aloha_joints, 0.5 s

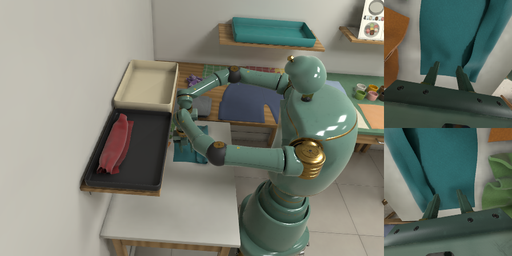R joints 102 14 -108 59 -106 98 -87, 593 -122 38, -15 -2 -99, 97 17 -15, 41. L joints 96 8 -97 61 128 -102 4, 567 40 40, -14 -2 -99, -98 -16 14, 41. Torso joints 248. Base. Camera 401 932 1028, 12 -73 -68, -98 -21 5
[1.679, 0.139, -1.686, 1.069, 2.231, -1.786, 0.072, 0.37, 1.772, 0.243, -1.882, 1.032, -1.847, 1.711, -1.513, 0.37, 0.248, 0.000, 0.000, 0.000]

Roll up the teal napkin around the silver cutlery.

[1.652, 0.116, -1.685, 0.999, 2.046, -1.681, -0.003, 0.37, 1.729, 0.231, -1.850, 0.990, -1.902, 1.549, -1.445, 0.37, 0.248, 0.000, 0.000, 0.000]
